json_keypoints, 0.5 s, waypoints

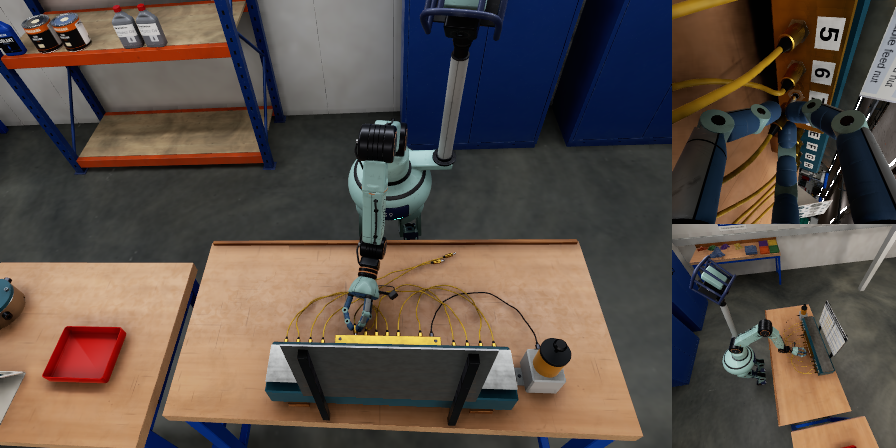R 603 -109 61, 91 -20 -37, 22 -52 82, 9, tips 0 -12 146, 9 5 145, -11 10 147. Base. Camera 1204 -18 1310, -62 -11 -78, -6 99 -10
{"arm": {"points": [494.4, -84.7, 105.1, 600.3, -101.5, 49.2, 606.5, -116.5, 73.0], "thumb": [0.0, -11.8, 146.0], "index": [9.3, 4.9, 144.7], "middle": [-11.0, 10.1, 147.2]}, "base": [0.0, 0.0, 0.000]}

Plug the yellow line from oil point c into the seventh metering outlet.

{"arm": {"points": [506.5, -72.9, 118.8, 605.7, -98.9, 55.0, 612.1, -113.0, 76.2], "thumb": [0.0, -9.8, 145.0], "index": [10.2, 6.1, 145.7], "middle": [-10.0, 7.1, 146.2]}, "base": [0.1, 0.0, 0.000]}
